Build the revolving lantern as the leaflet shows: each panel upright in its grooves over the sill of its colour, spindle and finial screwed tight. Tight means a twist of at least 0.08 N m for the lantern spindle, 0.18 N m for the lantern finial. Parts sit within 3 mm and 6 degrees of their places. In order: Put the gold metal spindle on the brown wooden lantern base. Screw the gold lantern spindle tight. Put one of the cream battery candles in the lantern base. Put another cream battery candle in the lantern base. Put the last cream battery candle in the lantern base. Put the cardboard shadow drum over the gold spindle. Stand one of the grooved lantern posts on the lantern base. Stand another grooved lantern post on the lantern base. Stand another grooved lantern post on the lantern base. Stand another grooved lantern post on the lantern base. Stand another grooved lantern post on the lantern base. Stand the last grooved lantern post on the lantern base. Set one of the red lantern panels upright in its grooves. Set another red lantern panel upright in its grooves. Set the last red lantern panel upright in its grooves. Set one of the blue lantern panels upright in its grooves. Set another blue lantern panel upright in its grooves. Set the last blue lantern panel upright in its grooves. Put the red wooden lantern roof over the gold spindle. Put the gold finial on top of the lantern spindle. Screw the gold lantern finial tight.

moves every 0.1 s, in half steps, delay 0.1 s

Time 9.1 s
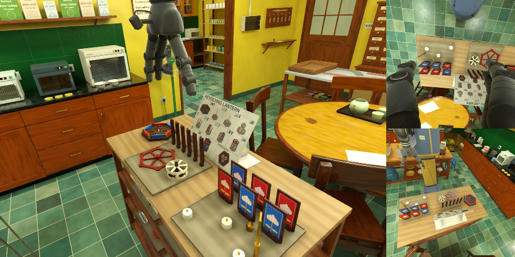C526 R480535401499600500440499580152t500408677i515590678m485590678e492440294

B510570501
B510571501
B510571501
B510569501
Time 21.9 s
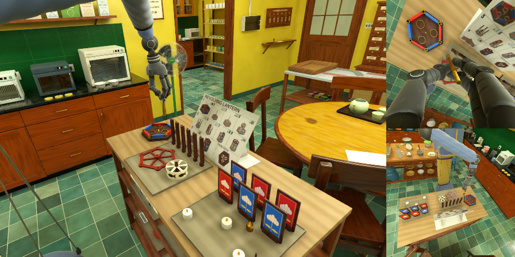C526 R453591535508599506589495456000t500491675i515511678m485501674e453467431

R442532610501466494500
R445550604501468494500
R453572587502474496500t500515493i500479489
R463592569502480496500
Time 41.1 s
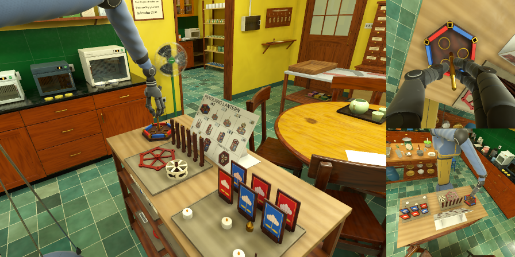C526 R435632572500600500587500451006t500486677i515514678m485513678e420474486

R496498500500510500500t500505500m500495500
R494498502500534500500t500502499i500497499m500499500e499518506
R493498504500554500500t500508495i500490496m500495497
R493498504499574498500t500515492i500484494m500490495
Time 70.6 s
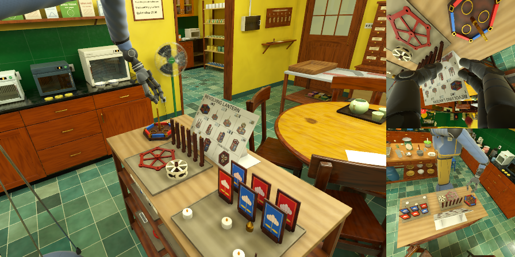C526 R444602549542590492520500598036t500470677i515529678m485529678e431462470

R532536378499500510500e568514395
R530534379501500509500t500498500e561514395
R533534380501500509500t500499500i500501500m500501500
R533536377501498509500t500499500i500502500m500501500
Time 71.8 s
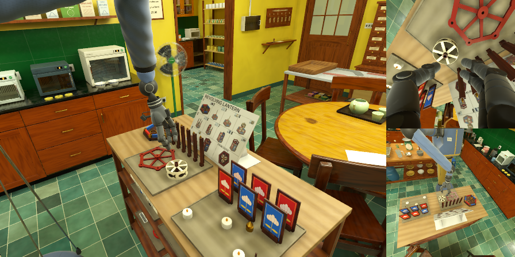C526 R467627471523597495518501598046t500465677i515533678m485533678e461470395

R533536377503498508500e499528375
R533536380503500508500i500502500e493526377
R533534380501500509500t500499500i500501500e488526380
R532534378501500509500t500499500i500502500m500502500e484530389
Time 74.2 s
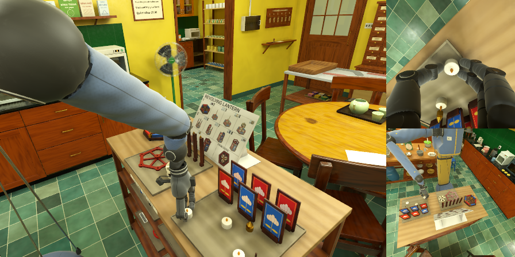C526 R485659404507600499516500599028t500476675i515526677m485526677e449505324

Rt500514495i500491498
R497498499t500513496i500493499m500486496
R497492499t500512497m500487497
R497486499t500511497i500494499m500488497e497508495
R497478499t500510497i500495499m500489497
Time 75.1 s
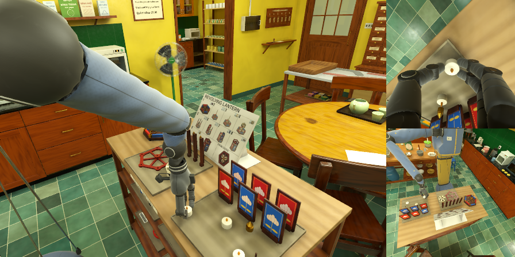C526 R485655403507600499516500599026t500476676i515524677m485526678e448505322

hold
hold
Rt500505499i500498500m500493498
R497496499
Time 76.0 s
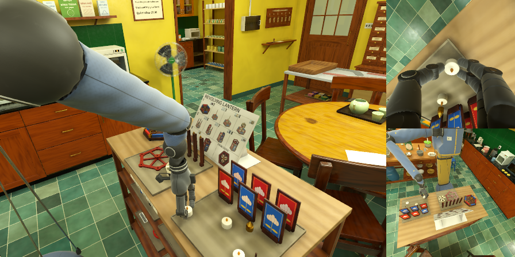C526 R486655403507600499516500599027t500475676i515524678m485526678e448505322

R497484502t500503499
R494462506
R488442526500496500500
R479428556500492500500i500499500
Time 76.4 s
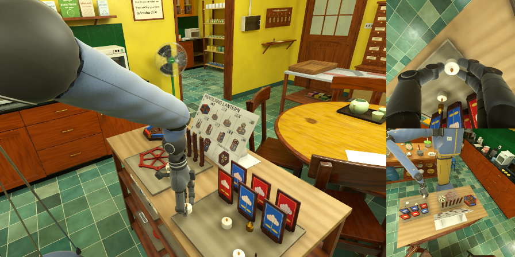C526 R485652404507600499516500599028t500475676i515525678m485526678e448504321

R469434586500490500500e523480544
R461448610498488501500i500500499e537484576
R457468622498486501500i500500499e542488596
R455482628498486501500t500503499i500501500
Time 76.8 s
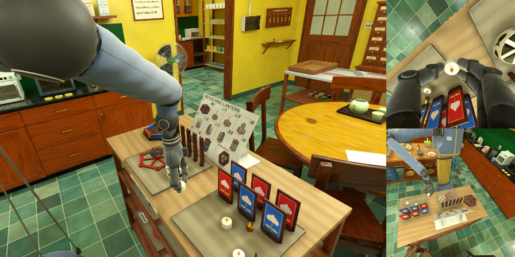C526 R478638423507600499507500600028t500475676i515525678m485526678e452499329

R454490626501486502500i500500501
R452496625501484502500t500504498i500499500m500494498e532506610
R453496627500484500500i500496499
R453498627500484500500t500504499
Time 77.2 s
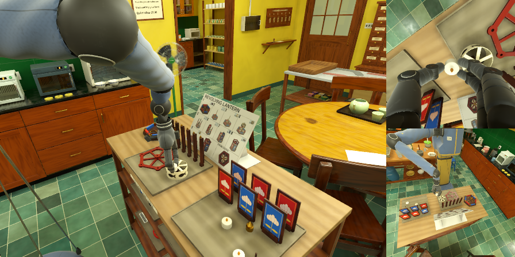C526 R469637450506600500496500600028t500475676i515525678m485526678e460499352

R453500627501486502500t500505499i500496499m500493498e517512620
R453500627501486502500t500507498i500496499e512510623
R454498629502484499500e505510624
R452498625502484499500i500497499e500512619
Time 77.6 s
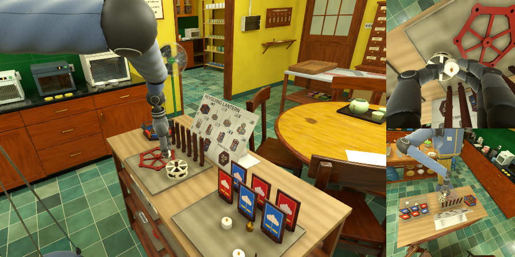C526 R459638477506600500485501599027t500475676i515524677m485525678e464501379

R453498627502486499500t500506498e494514617
R452500625500486500500e488518619
R453500624500484500500e482516621
R454498626502484499500e476512619
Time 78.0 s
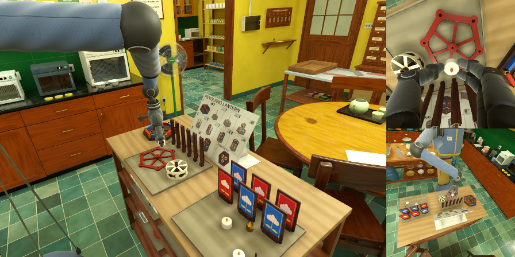C526 R450638504506600501474501597027t500475676i515524677m485525678e463503406

R453500627502486499500e471512618
R452498625503486501500i500498500e465514617
R452498625502484499500e460512616
R454498626502484499500e452512618
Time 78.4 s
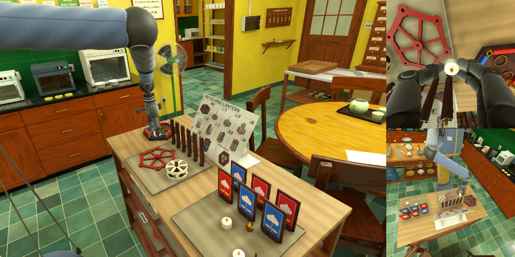C526 R440639531505600502464500593027t500475676i515524678m485525678e456505432

R452504625502486499500t500505499e447518614
R454506626502486499500e438516615
R456524611502486499500
R468536587502490499500i500499500m500494499
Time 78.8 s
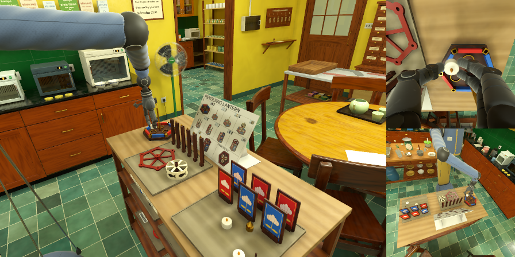C526 R432641555505600502455500589027t500475676i515524678m485525678e445508457

R478552552502494499500t500505499
R491548523t500504499m500495499
R496536505i500499500
Rt500503499m500495499
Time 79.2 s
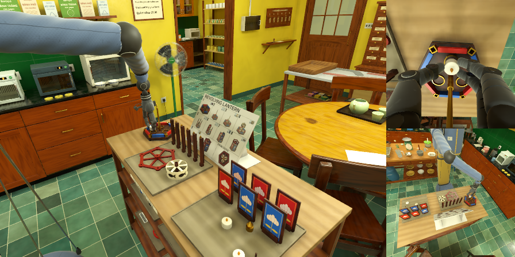C526 R427651568505600502450500587027t500475676i515524678m485526678e435515469

Rt500502499i500500499m500496499
R496498498
hold
Rt500503499
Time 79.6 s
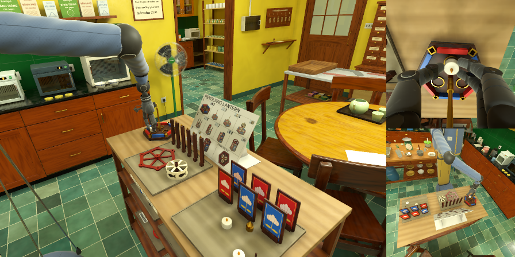C526 R427652568505600503450500587028t500474676i515524677m485526678e435516469

Rt500505498i500498500m500494498
R499498498t500506498m500493498
Ri500497500
hold
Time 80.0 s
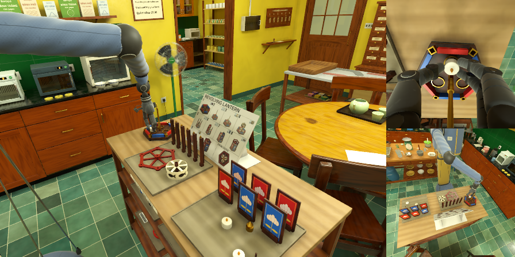C526 R427652568505600503450500587027t500475676i515524678m485525678e435517469

R497498499i500498500
hold
Rt500505499i500499500
R498498501t500504499m500494498
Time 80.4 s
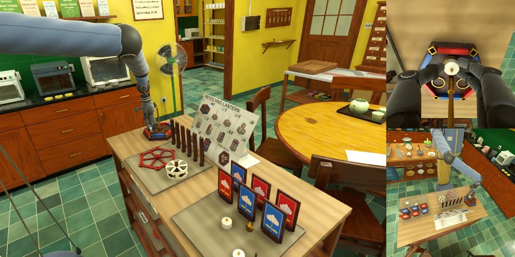C526 R427652568505600503450500587027t500475676i515524678m485525678e435517469

R498498501499498503500
R498502501
R498506501m500495499
R496510500
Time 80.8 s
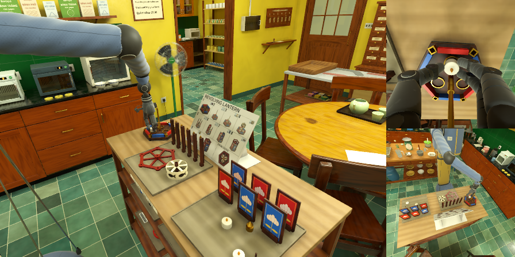C526 R427653568504600503450499586027t500475676i515524678m485525678e435517469

R496510500t500503499
R497510499
R498506501
R498502501i500500499
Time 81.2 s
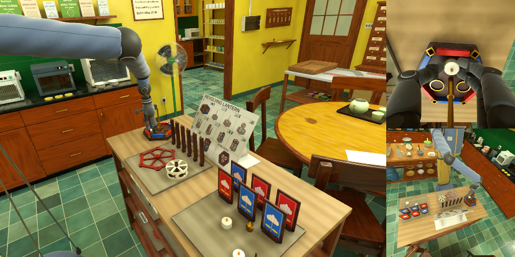C526 R427656568504600503450499586028t500475676i515524678m485526678e435519469

hold
R497500499
Rt500505499i500499500m500494498
Rt500504499m500495498
Rt500501500m500498500
Rt500499500i500501500m500501500
Rt500497500i500503500m500502500
Rt500496500i500504500m500504500
Rt500495500i500505500m500504500
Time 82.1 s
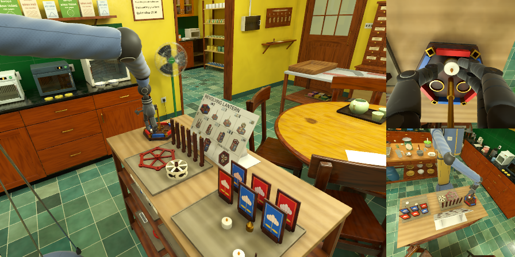C526 R427656568504600503450499586030t500473676i515525678m485527678e435519469

Rt500496500i500504500m500504500
Rt500497500i500503500
R497492499
R497474499i500501500
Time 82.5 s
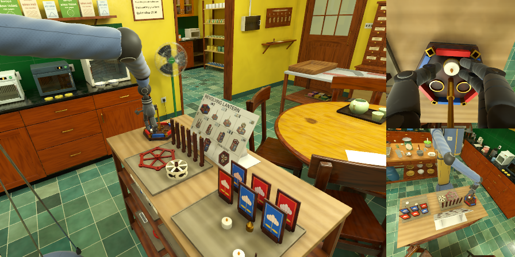C526 R427656568504600503450499586040t500468676i515530678m485531678e435520469

R500452496e510470496
R507426481e523452481
R519412462t500499500i500501500e535440461
R535414435
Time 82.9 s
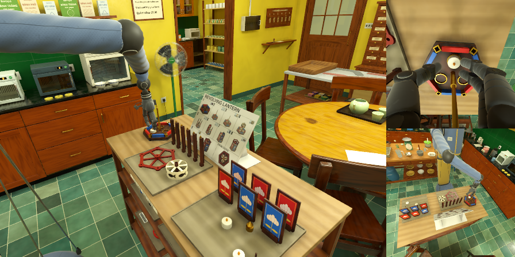C526 R429645565504600504450499586041t500468676i515531678m485531678e438513467

R545430410i500501500m500501500
R553452393498498501500t500499500i500501500
R557468388i500501500e551472397
R559484387498498501500m500501500e544478398
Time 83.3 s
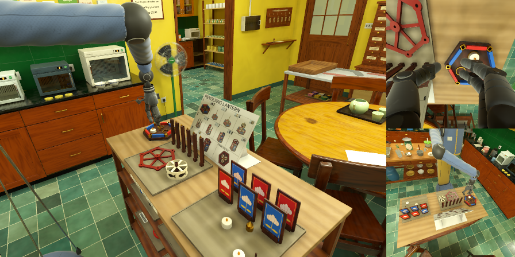C526 R439632546504600504449499586043t500467676i515532678m485532678e450502448

R558492385t500499500i500501500e541486396
R556500384497498499500e532494394
R559502384t500499500i500501500m500501500e530496394
R560506386500498500500e527496393
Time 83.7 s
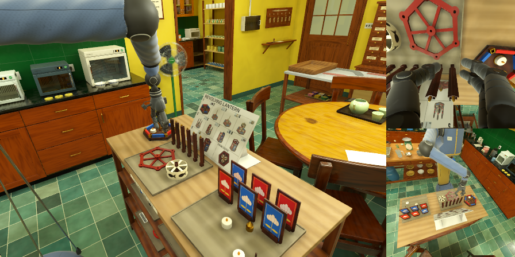C526 R452630522505600504448499585044t500466676i515533678m485533678e459497425

R556516384498496501500t500499500i500501500m500501500e521506394
R559508387e516500398
R556514386t500499500i500501500m500501500e511500401
R556514386499498498500
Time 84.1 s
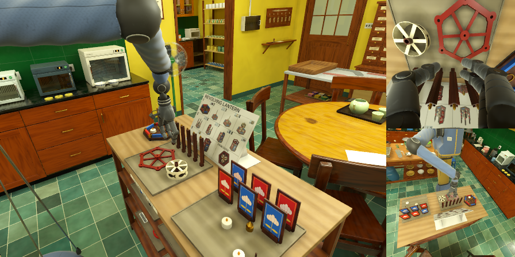C526 R465634497504600504446499584046t500465676i515534678m485534678e463496401

R558512385t500499500i500501500m500501500
R558512385500498500500e500504398
R558512385500498500500t500499500i500501500m500501500e496502403
R558512385i500501500e493502407
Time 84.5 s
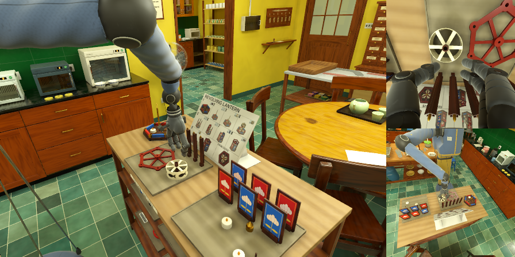C526 R478637473504600504445499583048t500464676i515534678m485534678e464496379

R558512385499498498500t500499500i500501500m500501500e491504411
R558512385i500501500e489504415
R556512386499498498500t500499500i500501500m500501500e485506420
R556512386e480526416
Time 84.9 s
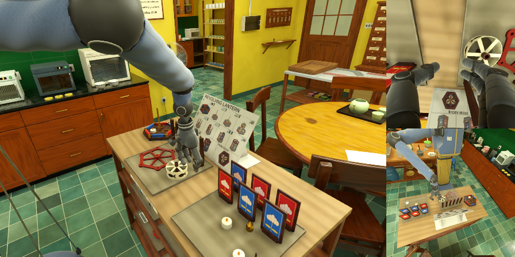C526 R491640448505600504444500583049t500463676i515535678m485535678e461496359

R556512386500498500500t500499500i500501500m500501500
R556512384
R558510385499498498500t500499500i500501500m500501500
R556510386
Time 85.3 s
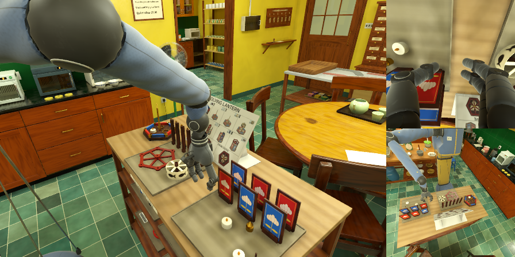C526 R504644424505600504442499582051t500462676i515536678m485536678e456499341

R555512389499498498500t500499500i500501500m500501500
R554510395e484504463
R549508405e489500476
R537504427e492504484
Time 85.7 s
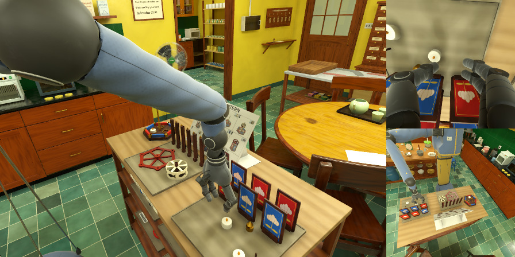C526 R517647400505600504441500581053t500462676i515537678m485537678e452500329

R522502453499498498500
R508500476
hold
hold
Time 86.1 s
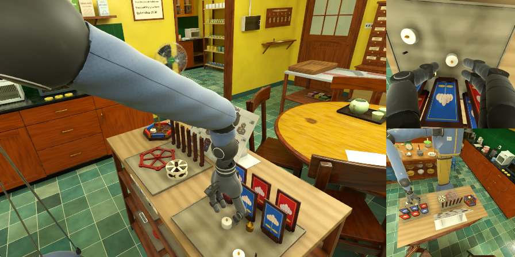C526 R521648391505600504441500580053t500461676i515537678m485537678e450500325

hold
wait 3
R497494502
hold
hold
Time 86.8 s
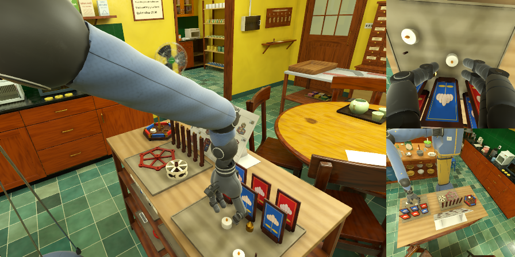C526 R521648392506600504441500580053t500461676i515537678m485537678e450500325

hold
R499520503500502500500
R499542506t500504500i500496500m500496500
R498548504t500502500i500498500m500497500
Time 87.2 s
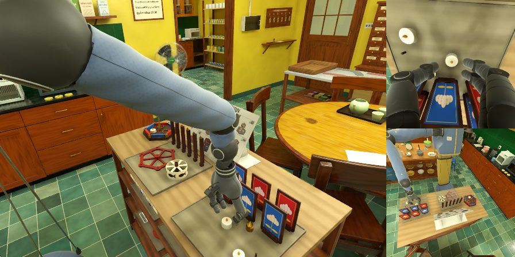C526 R522651392506600504441500581053t500462676i515537678m485537678e450501326

R498540501502500499500t500508499i500494499m500493499
R496524500t500506500i500494500m500493500
R496506500t500510500i500490500m500495500
Rt500503501i500496501m500496501
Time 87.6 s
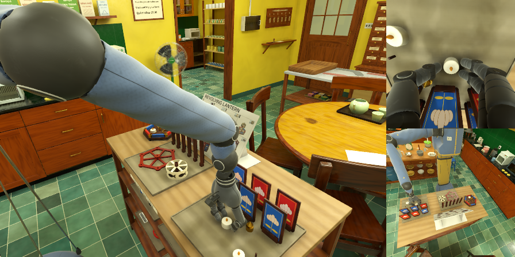C526 R522659392505600504441500581039t500469676i515531678m485530678e452506330

Rt500504500i500496500m500495500
Rt500503499i500497499m500496499
Rt500510497i500492498m500492498
Rt500515495i500488496m500489496
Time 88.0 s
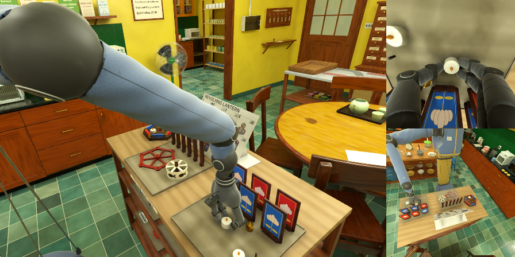C526 R522659392506600504441500581030t500473676i515526678m485525678e452506329

Rt500510497i500491498m500493498
R497490499t500506498i500492498m500497499
R497482499t500505499m500498500
R497476502t500504499i500493498m500499500
